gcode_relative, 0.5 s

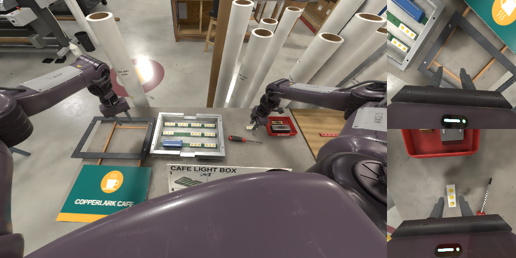R 442 -507 920, 0 0 -100, -96 27 0, 36. L 606 200 1037, -10 -3 -99, -25 97 0, 42. Base. Head -17 57. Camera 124 -23 1579, 51 -16 -84, -30 -96 0

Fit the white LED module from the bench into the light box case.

T1 G91 G1 X-0.1 Y0.9 Z-10.2
